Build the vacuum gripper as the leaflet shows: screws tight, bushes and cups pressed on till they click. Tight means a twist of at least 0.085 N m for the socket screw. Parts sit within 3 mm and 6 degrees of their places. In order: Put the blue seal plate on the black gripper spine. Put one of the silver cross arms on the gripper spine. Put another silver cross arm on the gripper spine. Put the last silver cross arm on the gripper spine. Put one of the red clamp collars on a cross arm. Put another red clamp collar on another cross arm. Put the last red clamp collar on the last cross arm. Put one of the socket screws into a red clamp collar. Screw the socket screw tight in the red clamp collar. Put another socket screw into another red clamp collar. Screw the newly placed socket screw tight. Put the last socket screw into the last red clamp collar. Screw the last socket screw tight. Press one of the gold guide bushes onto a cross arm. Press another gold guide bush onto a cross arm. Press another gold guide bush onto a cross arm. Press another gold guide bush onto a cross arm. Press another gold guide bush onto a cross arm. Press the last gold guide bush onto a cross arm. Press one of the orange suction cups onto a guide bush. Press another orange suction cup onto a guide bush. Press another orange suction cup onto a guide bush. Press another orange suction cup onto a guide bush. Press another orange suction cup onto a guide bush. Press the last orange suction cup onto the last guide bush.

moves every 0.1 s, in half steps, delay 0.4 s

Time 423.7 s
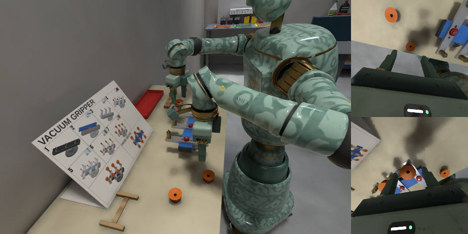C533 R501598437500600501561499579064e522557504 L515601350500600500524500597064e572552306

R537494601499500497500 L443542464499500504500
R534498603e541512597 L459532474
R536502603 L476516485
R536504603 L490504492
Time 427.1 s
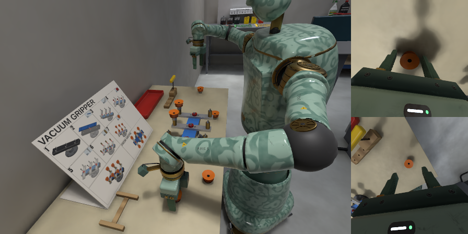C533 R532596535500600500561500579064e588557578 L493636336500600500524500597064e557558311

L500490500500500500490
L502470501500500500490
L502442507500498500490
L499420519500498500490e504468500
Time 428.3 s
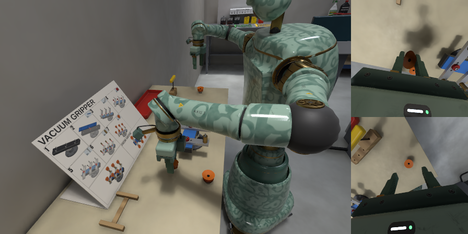C533 R532596535500600500561500579064e588557578 L492610350499600500521500598028e556549313

L488476594e456466554
L490480595502498501500e457470558
L493486581e466476551
L495492558e474484541
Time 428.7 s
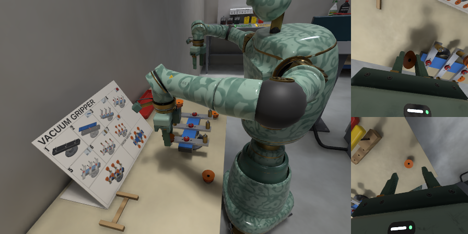C533 R532596535500600500561500579064e588557578 L489601370500600499519501598028e545542322

L498496533e485494524
L500498513e495498509
Le500500500
hold
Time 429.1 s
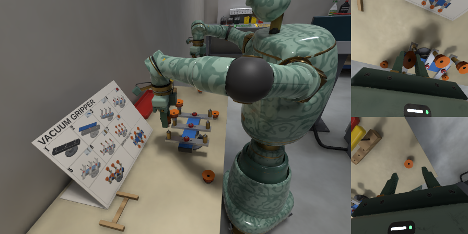C533 R532596535500600500561500579064e588557578 L487597389500600500518500598028e536535334

hold
L500498500
hold
hold
hold
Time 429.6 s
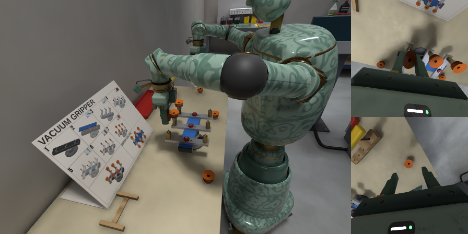C533 R532596535500600500561500579064e588557578 L487597392500600500518500598028e534534337

L505518498497498501500
L510536497
L508534497
L505524498
L502520501500500500490
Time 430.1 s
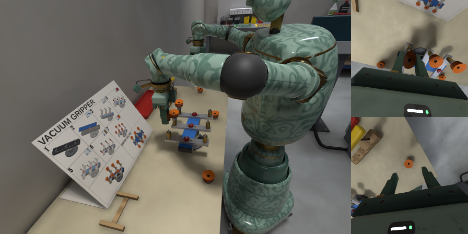C533 R532596535500600500561500579064e588557578 L487597392500600500518500598028e534534337

L500516500500500500490
L501508498500500500490
L501502498500500500490
L501500498500500500490
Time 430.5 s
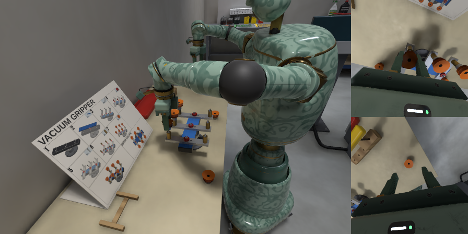C533 R532596535500600500561500579064e588557578 L488604391499600499517501599032e533537336

L501500498500500500490
L501500498500500500490
hold
hold
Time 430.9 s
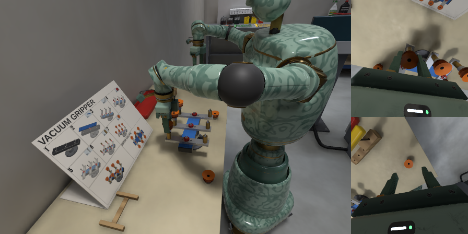C533 R532596535500600500561500579064e588557578 L488606391499600499517501599038e533538336

L501506498
L501514498
L501516498
L501520498
hold
